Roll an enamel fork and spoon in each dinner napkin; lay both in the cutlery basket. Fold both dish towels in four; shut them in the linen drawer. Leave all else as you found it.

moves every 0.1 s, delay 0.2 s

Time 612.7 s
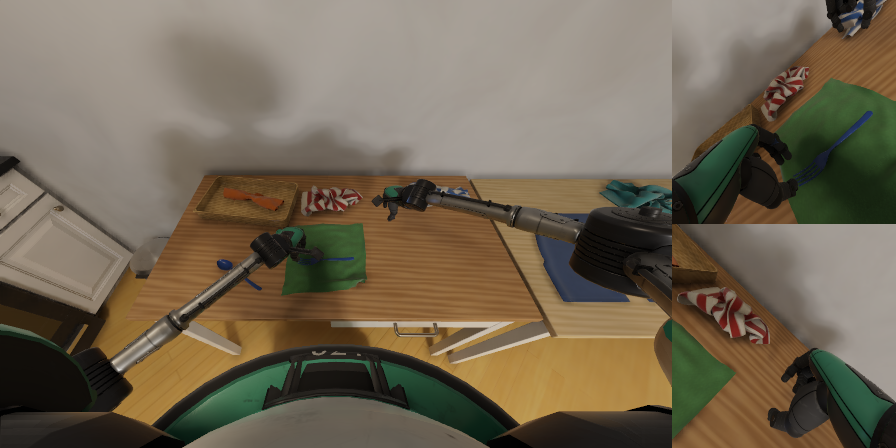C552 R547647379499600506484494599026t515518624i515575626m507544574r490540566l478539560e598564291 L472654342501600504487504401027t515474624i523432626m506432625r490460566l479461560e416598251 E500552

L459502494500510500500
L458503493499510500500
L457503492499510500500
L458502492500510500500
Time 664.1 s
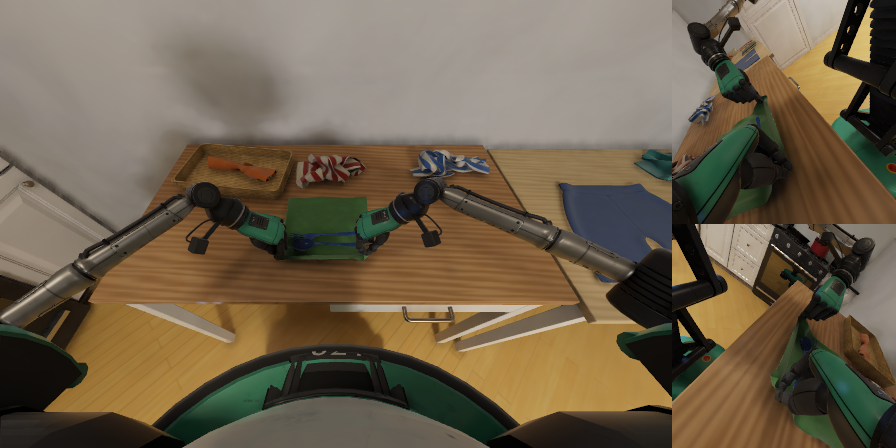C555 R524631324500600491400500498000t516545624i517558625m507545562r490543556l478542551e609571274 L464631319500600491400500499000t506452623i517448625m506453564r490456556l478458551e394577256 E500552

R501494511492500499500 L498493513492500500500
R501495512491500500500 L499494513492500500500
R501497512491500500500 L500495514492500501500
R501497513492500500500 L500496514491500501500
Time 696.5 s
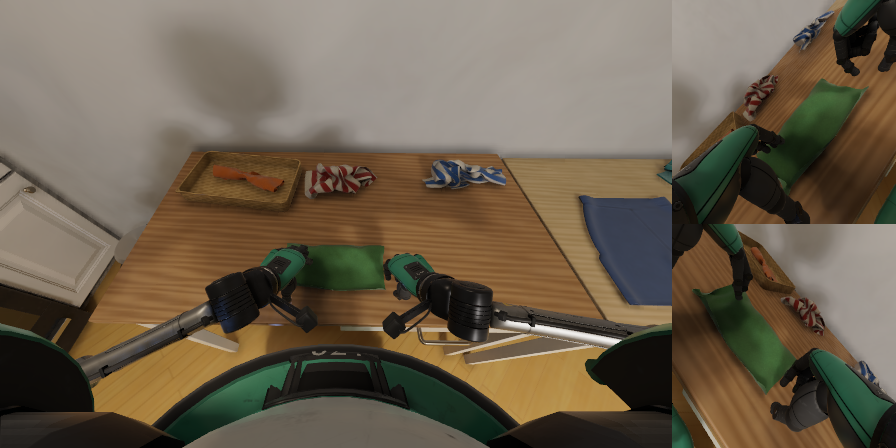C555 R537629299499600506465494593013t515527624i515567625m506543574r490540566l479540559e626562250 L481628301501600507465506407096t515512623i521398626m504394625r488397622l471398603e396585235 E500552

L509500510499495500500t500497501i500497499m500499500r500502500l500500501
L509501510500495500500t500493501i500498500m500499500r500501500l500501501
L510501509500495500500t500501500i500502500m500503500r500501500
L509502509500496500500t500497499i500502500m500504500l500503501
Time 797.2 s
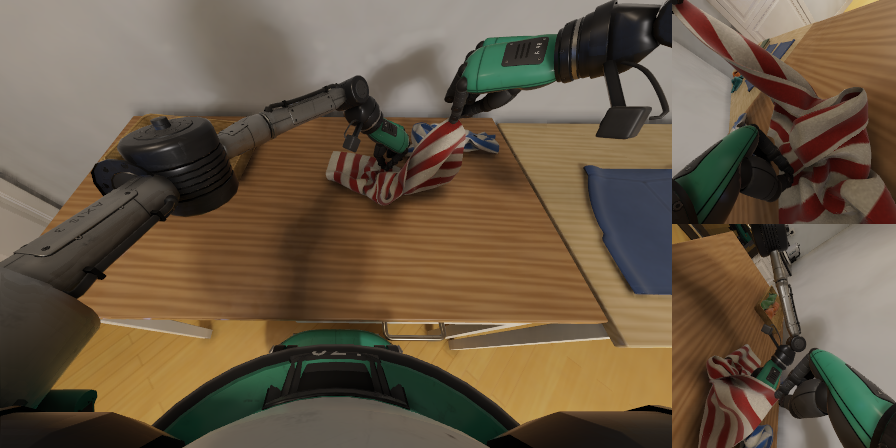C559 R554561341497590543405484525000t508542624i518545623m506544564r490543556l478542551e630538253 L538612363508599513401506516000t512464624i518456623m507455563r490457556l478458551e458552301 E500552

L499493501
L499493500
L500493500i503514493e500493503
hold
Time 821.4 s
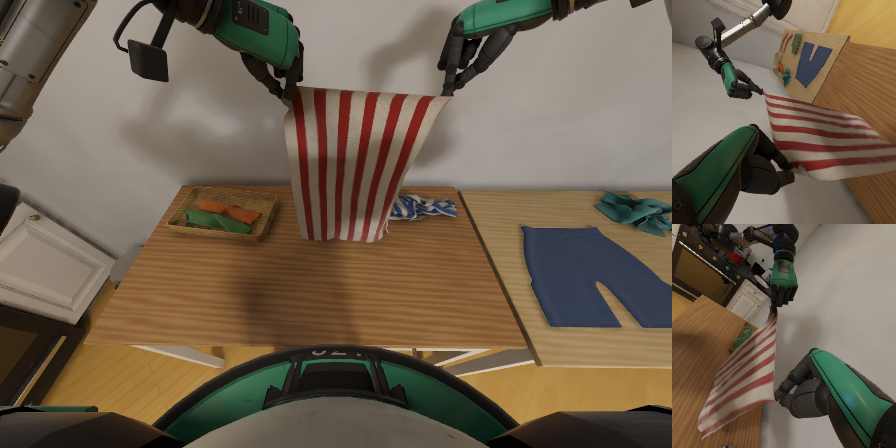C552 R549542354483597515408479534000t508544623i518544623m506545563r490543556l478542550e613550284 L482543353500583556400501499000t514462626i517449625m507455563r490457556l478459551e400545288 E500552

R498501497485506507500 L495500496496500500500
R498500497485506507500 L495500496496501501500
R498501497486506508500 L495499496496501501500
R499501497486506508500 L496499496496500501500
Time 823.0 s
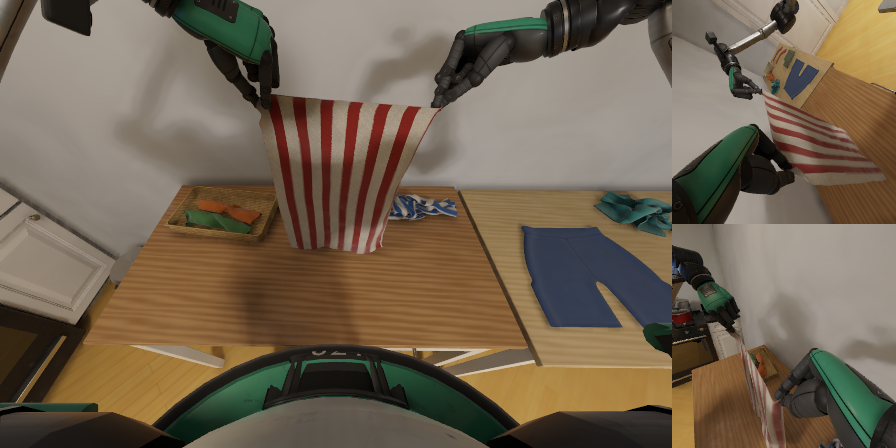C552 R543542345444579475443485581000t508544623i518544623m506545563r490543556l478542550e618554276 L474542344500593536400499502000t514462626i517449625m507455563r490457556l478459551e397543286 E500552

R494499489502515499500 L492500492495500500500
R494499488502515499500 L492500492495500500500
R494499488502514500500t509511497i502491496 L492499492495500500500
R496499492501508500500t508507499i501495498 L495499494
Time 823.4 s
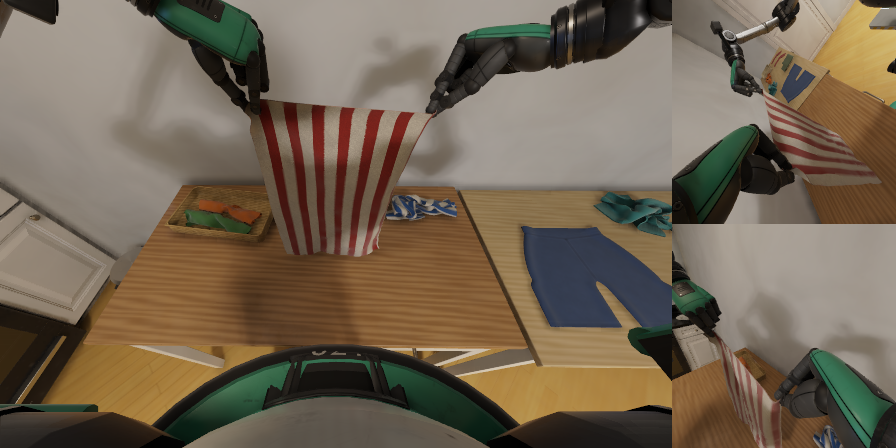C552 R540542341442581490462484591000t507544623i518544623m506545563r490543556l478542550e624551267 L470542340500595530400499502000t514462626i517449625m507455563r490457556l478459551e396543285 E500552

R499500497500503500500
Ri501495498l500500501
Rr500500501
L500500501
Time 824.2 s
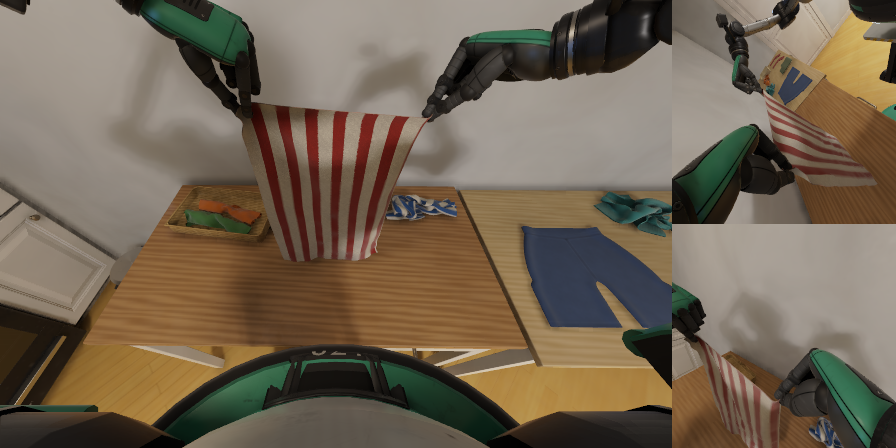C552 R539542338441581498474483595000t508544623i518544623m506545563r490543557l478542551e627548262 L468542338500597526400499502000t514462626i517449625m507455563r490457556l478459551e394543283 E500552

B474507500
B462510500
B451513500
B442515501
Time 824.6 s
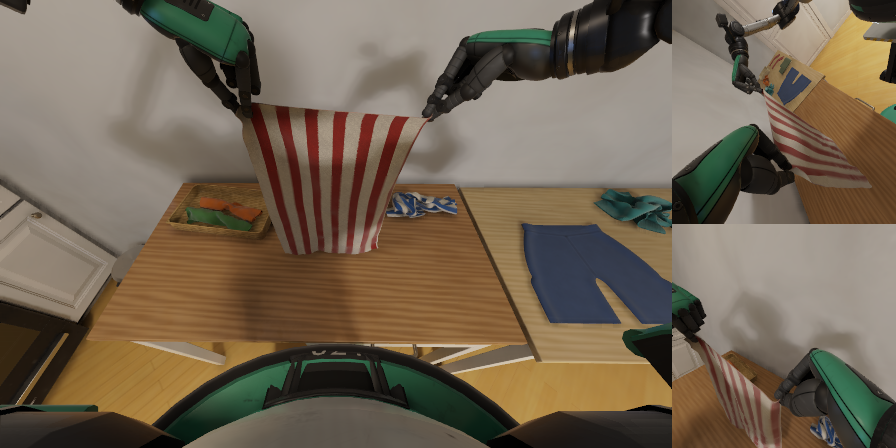C553 R539543338441581498474483595000t508544623i518544623m506544564r490543557l478542551e626547259 L468543338500597525400499502000t514462626i517449625m507455563r490457556l478459551e394543281 E500552

B437516501
B436516500
B437516500
B441515500
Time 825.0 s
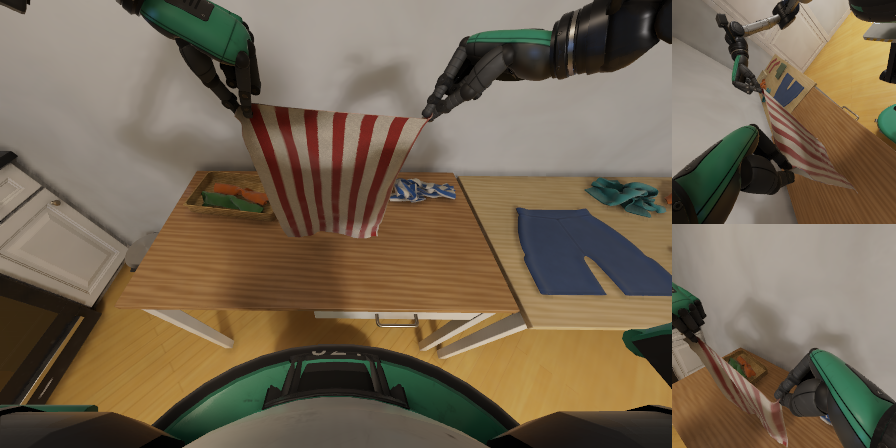C552 R539542338441581498474483595000t508544623i518544623m506544564r490543557l478542551e627548262 L468542338500597526400499502000t514462626i517449625m507455563r490457556l478459551e395543284 E500552

B449513501
B459511500
B470508500
B484504500
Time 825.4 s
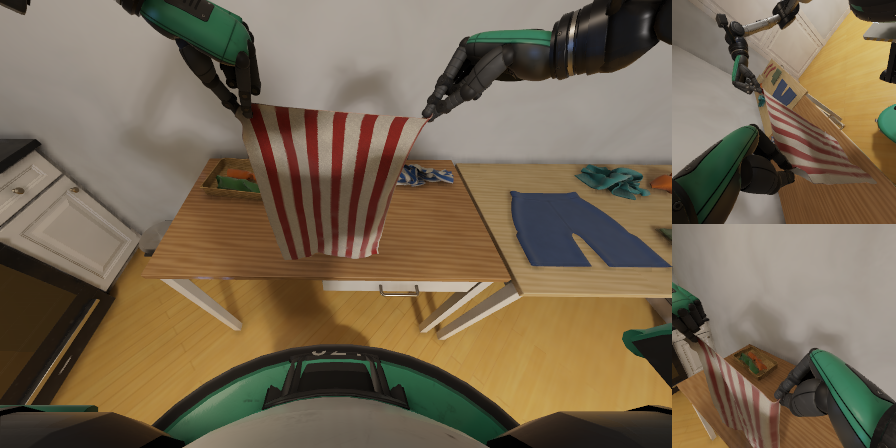C552 R539542338441581499474482595000t508544623i518544623m506544564r490543557l478542551e627548263 L468542338500597526400500502000t514462626i517449625m507455563r490457556l478459551e395543285 E500552

hold
hold
hold
hold
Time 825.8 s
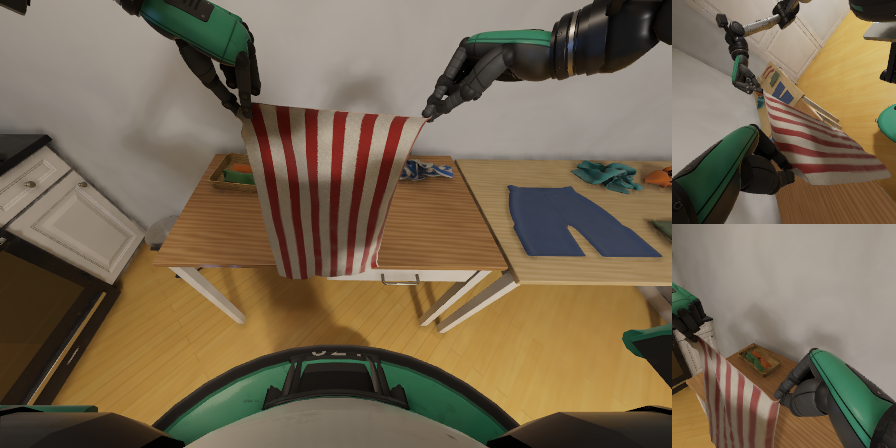C552 R539542338441581499474482595000t508544623i518544623m506544564r490543557l478542551e628548264 L468542338500596526400500502000t514462626i517449625m507455563r490457556l478459551e395543285 E500552

hold
L498498495
hold
hold
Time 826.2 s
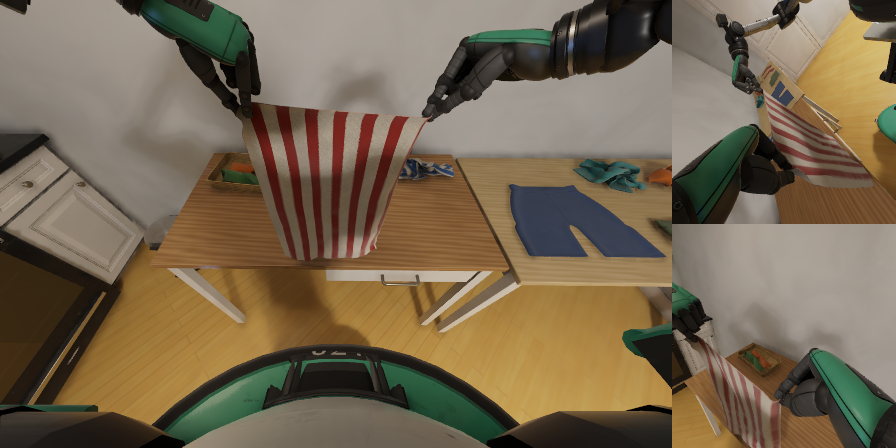C552 R539542338441581498474483595000t508544623i518544623m506544564r490543557l478542551e627548262 L468542338500597525400499502000t514462626i517449625m507455563r490457556l478459551e394543283 E500552

hold
hold
hold
hold
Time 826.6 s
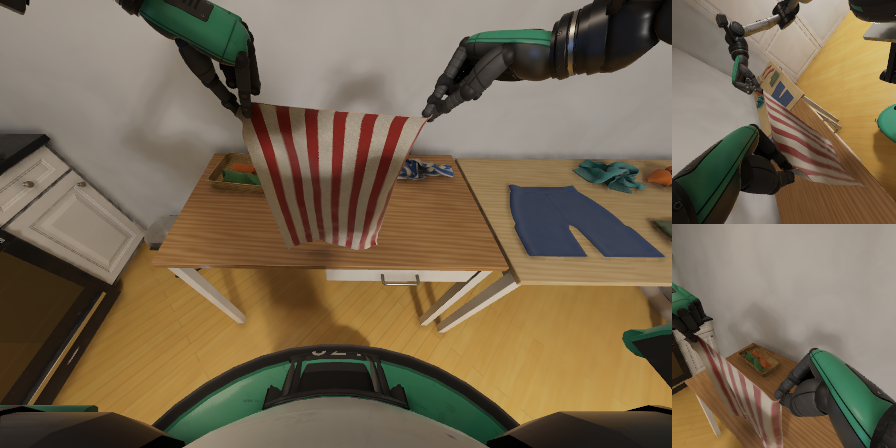C552 R539542338441581499474483595000t508544623i518544623m506544564r490543557l478542551e627548262 L468542338500597526400499502000t514462626i517449625m507455563r490457556l478459551e394543283 E500552

hold
hold
hold
hold
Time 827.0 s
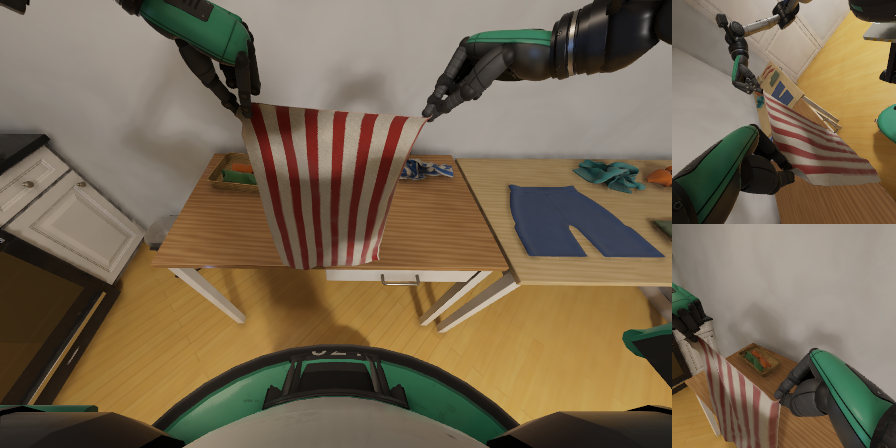C552 R539542338441581499474483595000t508544623i518544623m506544564r490543557l478542551e627548262 L468542338500597526400499502000t514462626i517449625m507455563r490457556l478459551e395543284 E500552

hold
hold
hold
hold
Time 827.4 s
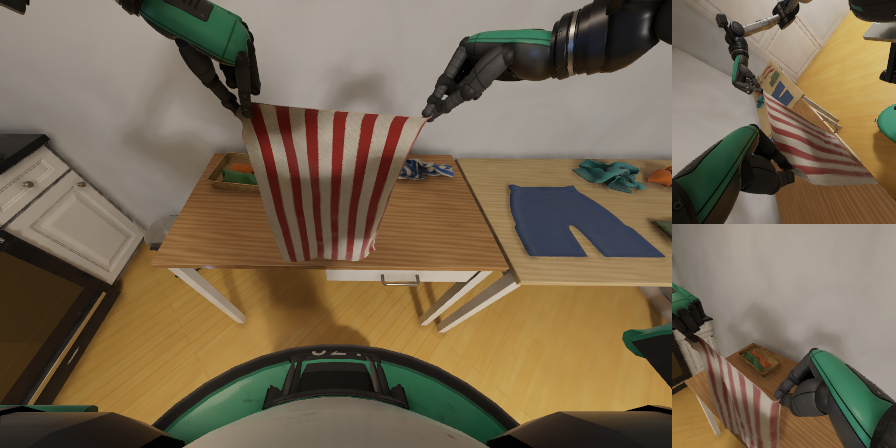C552 R539542338441581498474483595000t508544623i518544623m506544564r490543557l478542551e627548262 L468542338500597526400499502000t514462626i517449625m507455563r490457556l478459551e394543283 E500552

hold
hold
hold
hold
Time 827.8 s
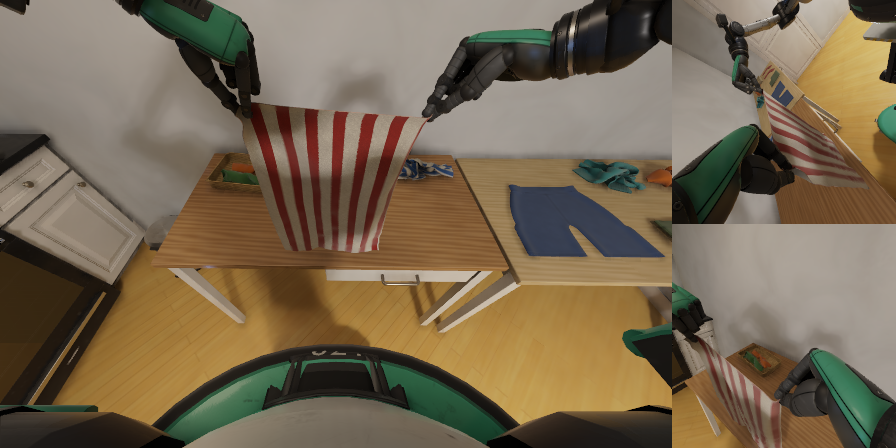C552 R539542338441581499474483595000t508544623i518545623m506544564r490543557l478542551e627548262 L468542338500597526400499502000t514462626i517449625m507455563r490457556l478459551e395543284 E500552

hold
hold
hold
hold
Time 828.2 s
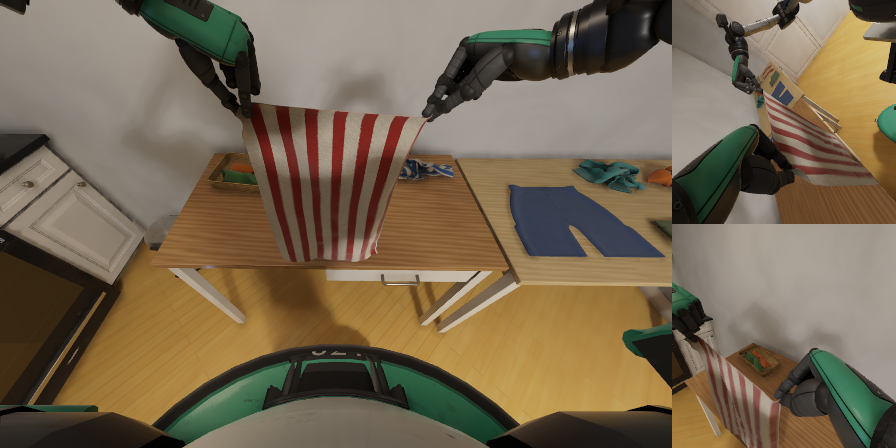C552 R539542338441581499474483595000t508544623i518544623m506544564r490543557l478542551e627548262 L468542338500597526400499502000t514462626i517449625m507455563r490457556l478459551e395543283 E500552

hold
hold
hold
hold
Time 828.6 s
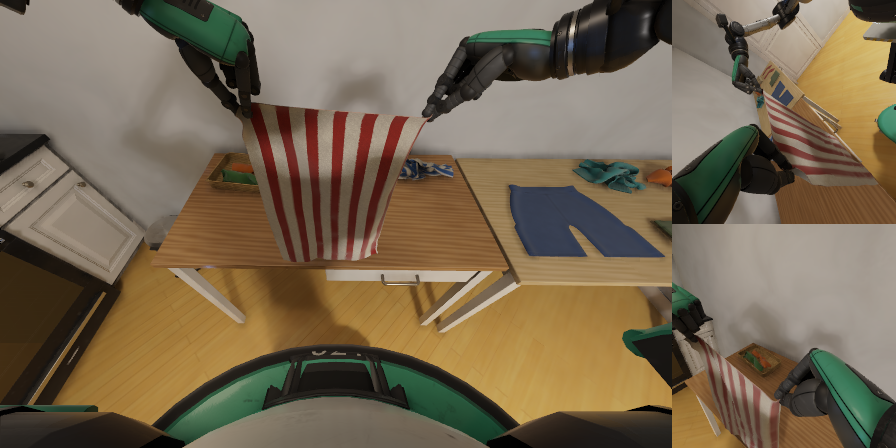C552 R539542338441581499474483595000t508544623i518544623m506544564r490543557l478542551e627548262 L468542338500597526400499502000t514462626i517449625m507455563r490457556l478459551e395543283 E500552

hold
hold
hold
hold
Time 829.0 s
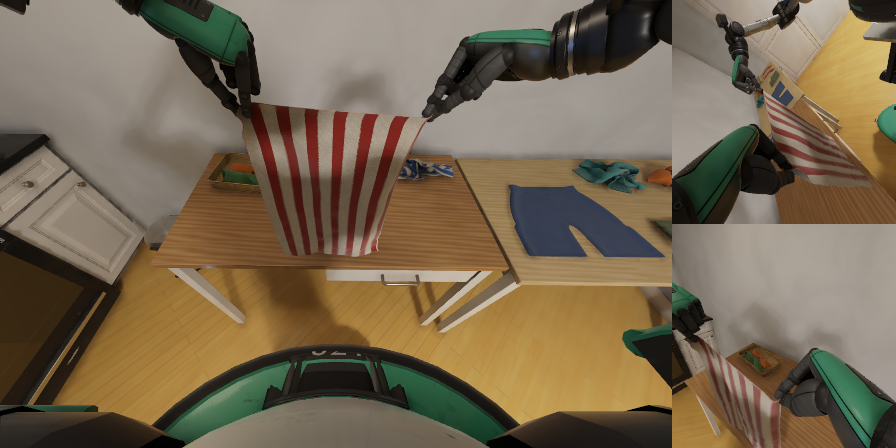C552 R539542338441581499474483595000t508544623i518545623m506544564r490543557l478542551e627548262 L468542338500597526400499502000t514462626i517449625m507455563r490457556l478459551e395543283 E500552

hold
hold
hold
hold
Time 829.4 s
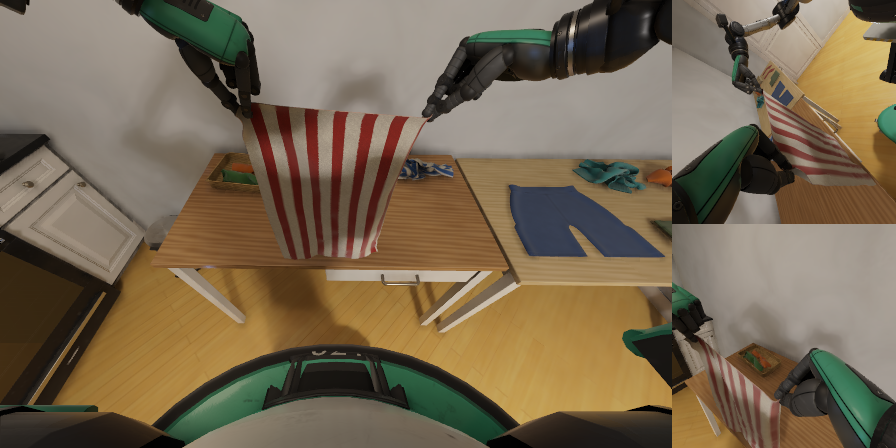C552 R539542338441581499474483595000t508544623i518544623m506544564r490543557l478542551e627548262 L468542338500597526400499502000t514462626i517449625m507455563r490457556l478459551e395543283 E500552

hold
hold
hold
hold
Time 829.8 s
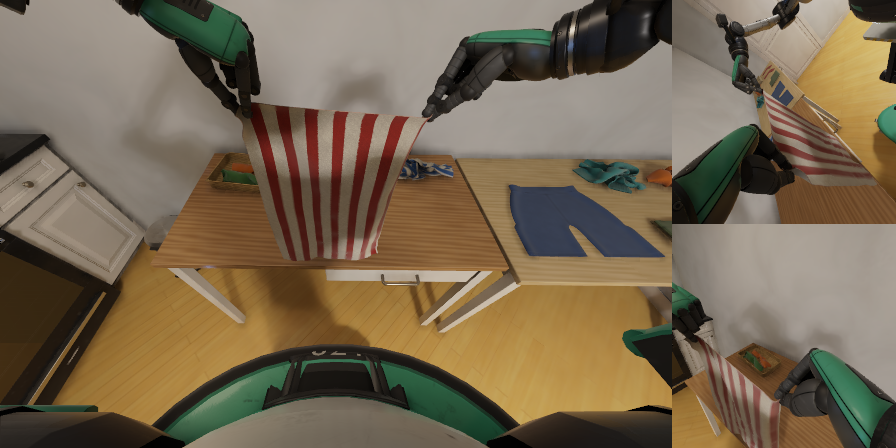C552 R539542338441581499474483595000t508544623i518544623m506544564r490543557l478542551e627548262 L468542338500597526400499502000t514462626i517449625m507455563r490457556l478459551e395543283 E500552

hold
hold
hold
hold
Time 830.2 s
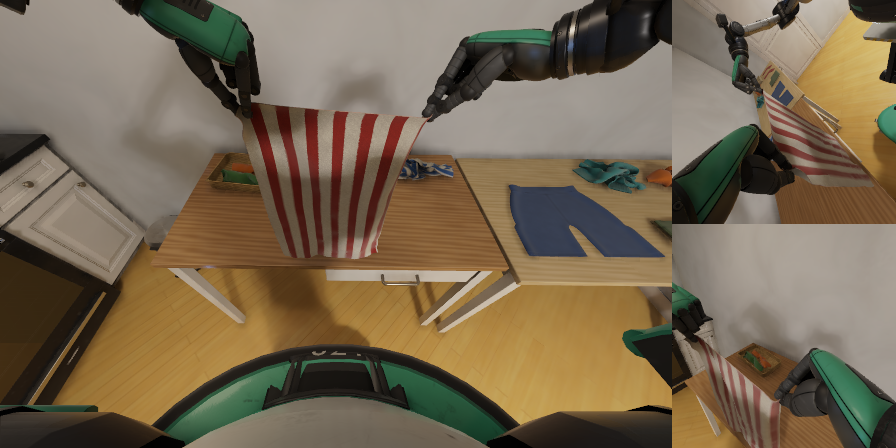C552 R539542338441581499474483595000t508544623i518544623m506544564r490543557l478542551e627548262 L468542338500597526400499502000t514462626i517449625m507455563r490457556l478459551e395543283 E500552

hold
hold
hold
hold
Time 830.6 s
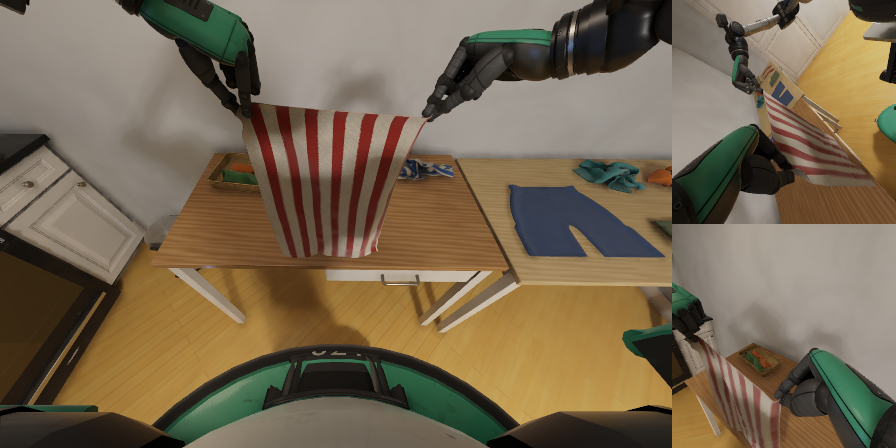C552 R539542338441581499474483595000t508544623i518544623m506544564r490543557l478542551e627548262 L468542338500597526400499502000t514462626i517449625m507455563r490457556l478459551e395543283 E500552

hold
hold
hold
hold
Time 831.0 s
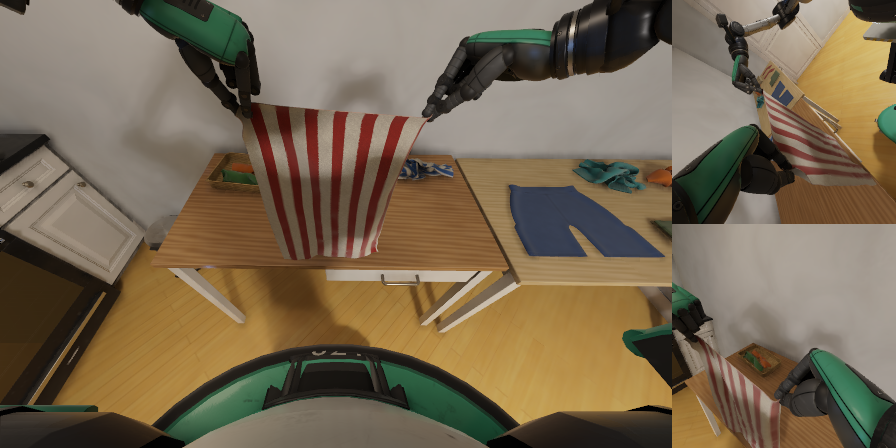C552 R539542338441581499474483595000t508544623i518544623m506544564r490543557l478542551e627548262 L468542338500597526400499502000t514462626i517449625m507455563r490457556l478459551e395543283 E500552

hold
hold
hold
hold
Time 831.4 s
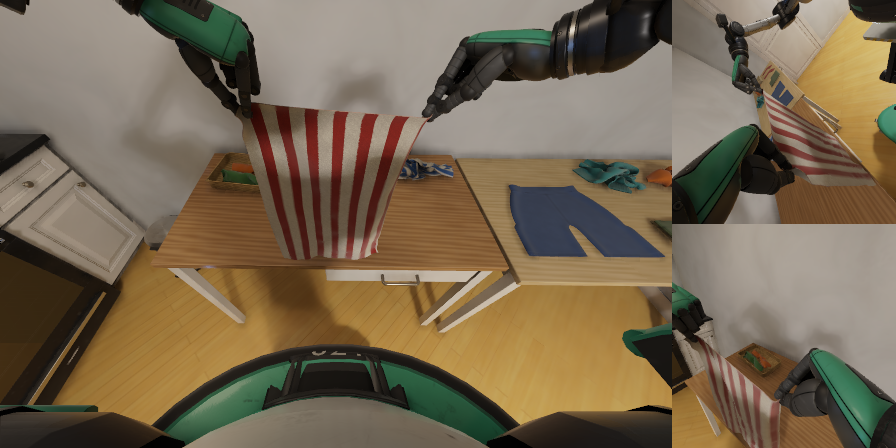C552 R539542338441581499474483595000t508544623i518544623m506544564r490543557l478542551e627548262 L468542338500597526400499502000t514462626i517449625m507455563r490457556l478459551e395543283 E500552

hold
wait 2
R500500494498503500500 L500500494498500500500
R501500488495507499500 L500500488495500500500
R501499484494509499500 L500500484494500500500
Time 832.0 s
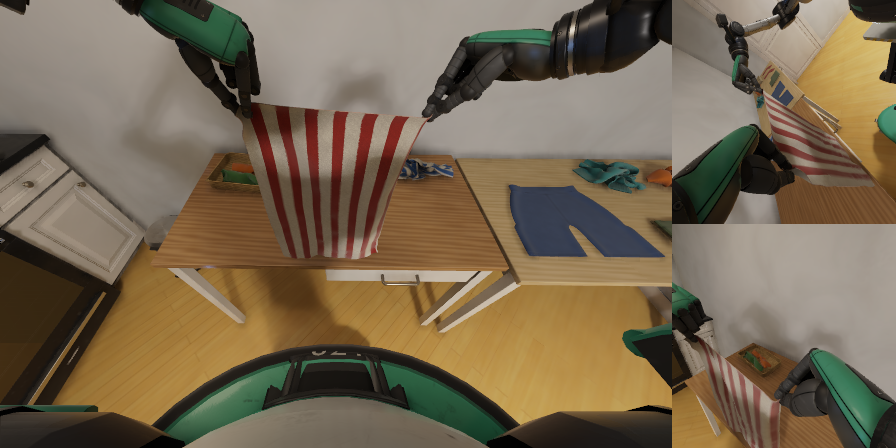C552 R539542338441581498474483595000t508544623i518545623m506544564r490543557l478542551e627548262 L468542338500597525400499502000t514462626i517449625m507455563r490457556l478459551e395543283 E500552

R501499484494508499500 L500500484494500500500
R501499490496505499500 L500500489
hold
R500500500
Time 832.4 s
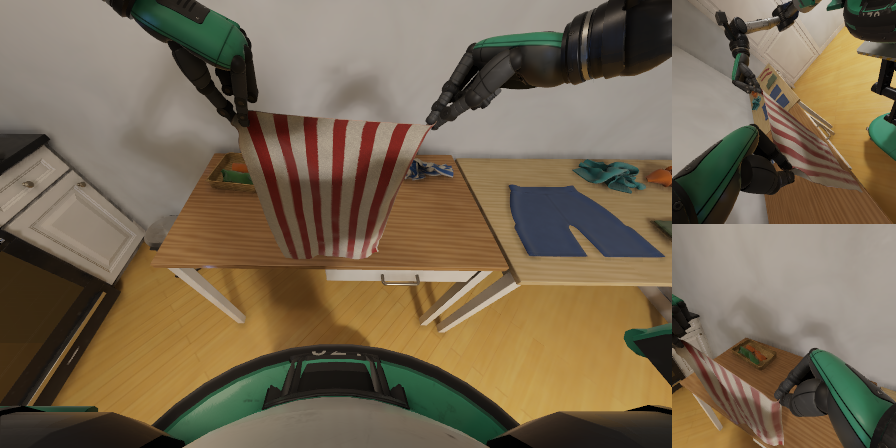C552 R539542332442581499485491598000t507544624i518545623m506544564r490543557l478542551e629544259 L468543331500598518400500502000t514462626i517449625m507455563r490457556l478459551e394543283 E500552

hold
hold
R500500499
R500503499e499506501 L500503498e503508502
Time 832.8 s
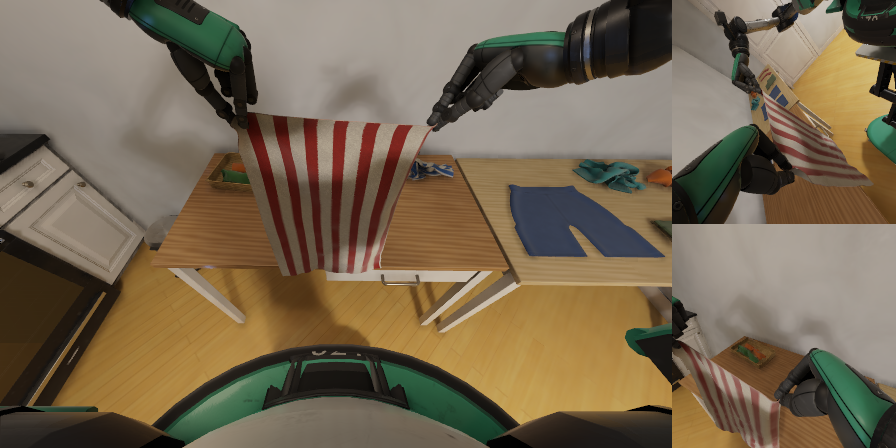C552 R539542332442582499486492599000t507544624i518545623m506544564r490543557l478542551e629544258 L468543331500598517400500502000t514462626i517449625m507455563r490457556l478459551e393543282 E500552

R500510500e499515502 L500510499e505518504
R500519500e499522502 L500519500e505527505
R500526501e499528501 L500526501499500500500e505533505
R501526501e499528501 L500526501e505533504
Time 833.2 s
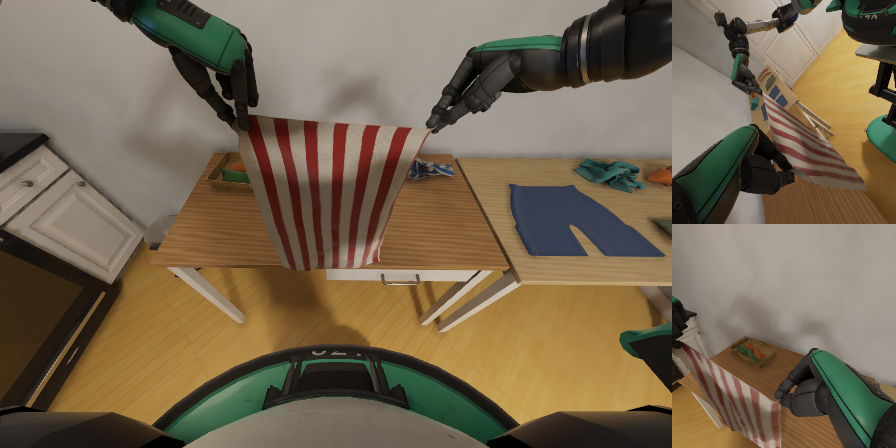C552 R539543332442582499485491599000t507544624i518545623m506544564r490543557l478542551e629544259 L469544331500598518400500502000t514462626i517449625m507455563r490457556l478459551e394544283 E500552

R500523501e500525501 L500522500e504528504
R500520500e500524502 L500520500e503526504
R500521499e500525502 L500522499e503527504
R500521499e500525502 L500521500e503527504
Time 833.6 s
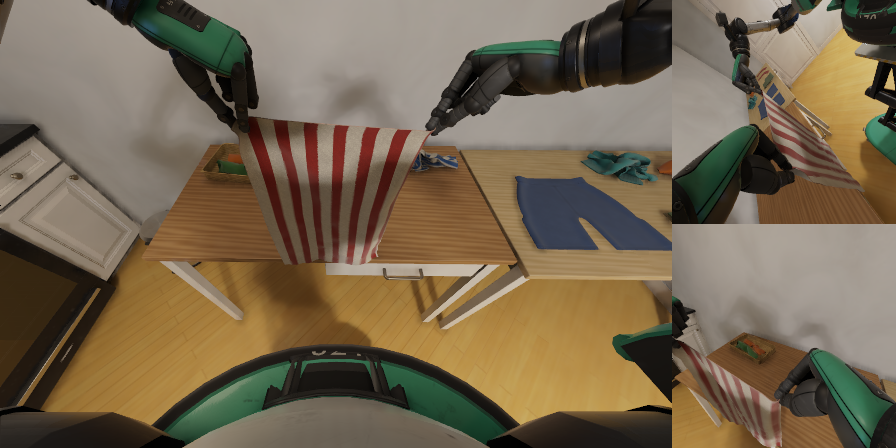C553 R539545331442582499485491599000t507544624i518545623m506544564r490543557l478542551e629545257 L469545330500599517400500502000t514462626i517449625m507455563r490457556l478459551e396548283 E500552

R500521500e500524503 L500520500e502526504
R500521500e500525503 L500521500e502526505
R501522500e500527503 L499522500e503528505
R500522500e500527503 L499521500e503528506
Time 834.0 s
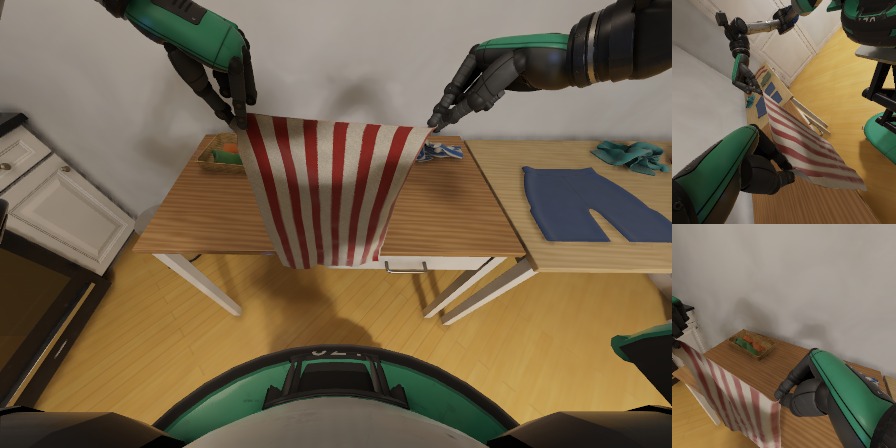C553 R539544330442582499485491599000t507544624i518545623m506544564r490543557l478542551e629545257 L469544328500599517400500502000t514462626i517449625m507455563r490457556l478459551e397549283 E500552

R500517499e499526506 L500517499e504526508
R500509499e499520506 L500510499e504519507
Re499510504 L500503499e503509504
hold
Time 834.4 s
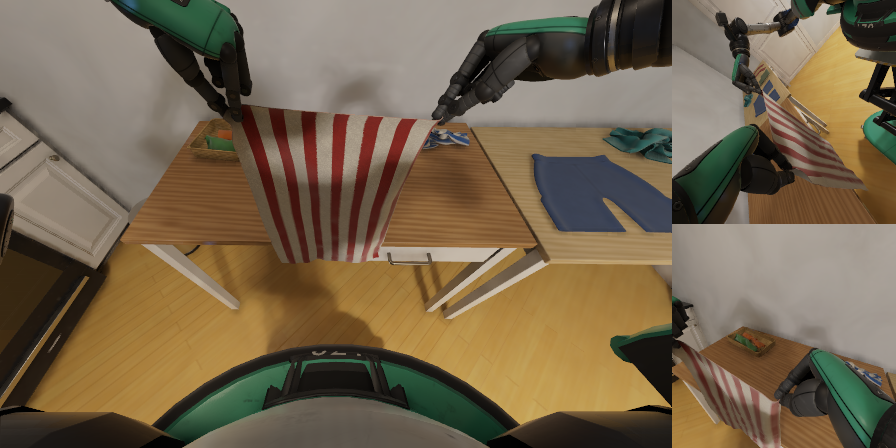C555 R539541327442582499486491599000t507544624i518545623m506544564r490543557l478542551e629545256 L469541326500599517400500502000t514462626i517449625m507455563r490457556l478459551e398550283 E500552

hold
hold
hold
hold
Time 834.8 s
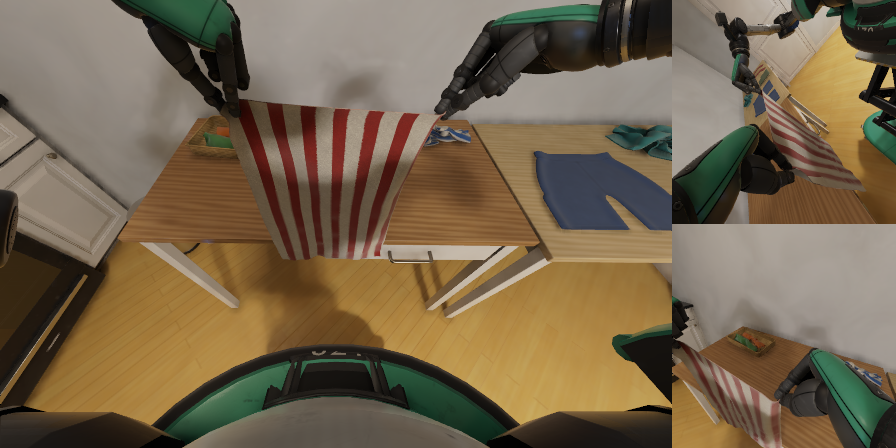C555 R539540327442582499485491599000t507544624i518545623m506544564r490543557l478542551e628547257 L469541325500599517400500502000t514462626i517449625m507455563r490457556l478459551e399551284 E500552

hold
hold
hold
hold
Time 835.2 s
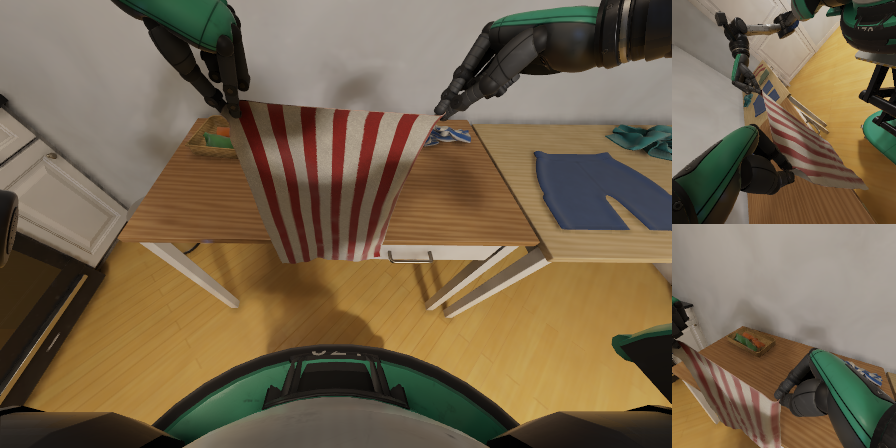C555 R539541327442582499485491599000t507544624i518545623m506544564r490543557l478542551e628547257 L469541325500599517400500502000t514462626i517449625m507455563r490457556l478459551e399551284 E500552

hold
hold
hold
hold
hold
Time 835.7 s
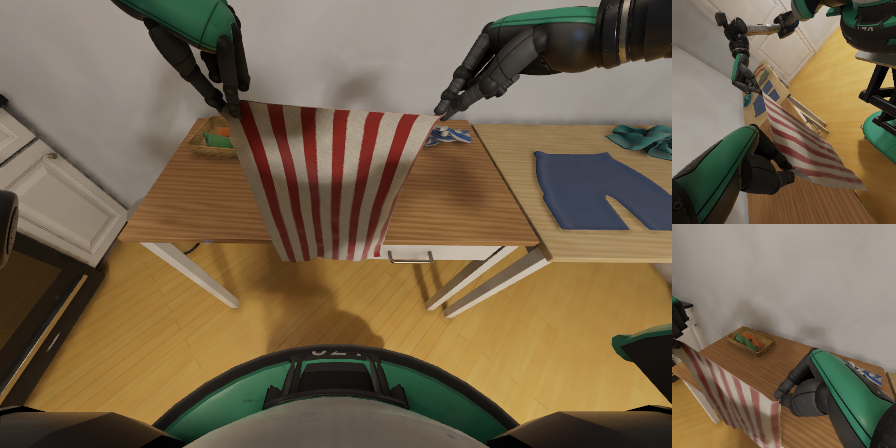C555 R539541327442582499485491599000t507544624i518545623m506544564r490543557l478542551e628547257 L469541325500599517400500502000t514462626i517449625m507455563r490457556l478459551e399551284 E500552

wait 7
R500499508500501500500 L500499509
R500498517500503500500 L500498519
R500498524500503500500 L500498525
R501498525500504500500 L500499525
R501497524500504500500 L500498524
